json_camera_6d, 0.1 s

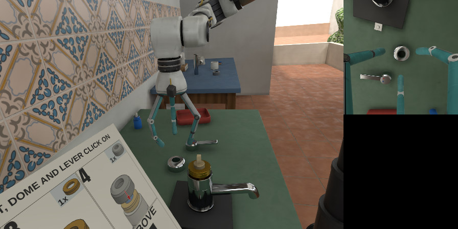R 10 71 643, 8 92 38, -88 -12 47, 77, tips 0 -45 199, 39 22 199, -39 22 199. Base. Camera 426, -8 -92 -39
{"arm": {"position": [0.010, 0.071, 0.643], "rotation": [-0.476, 0.372, -0.797, -0.876, -0.122, 0.467], "gripper": 0.077, "thumb": [0.000, -0.045, 0.199], "index": [0.039, 0.022, 0.199], "middle": [-0.039, 0.022, 0.199]}, "base": [0.000, 0.000, 0.000]}

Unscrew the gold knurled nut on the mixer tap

{"arm": {"position": [0.018, 0.036, 0.591], "rotation": [-0.564, 0.364, -0.741, -0.821, -0.156, 0.549], "gripper": 0.077, "thumb": [0.000, -0.045, 0.199], "index": [0.039, 0.022, 0.199], "middle": [-0.039, 0.023, 0.199]}, "base": [0.000, 0.000, 0.000]}
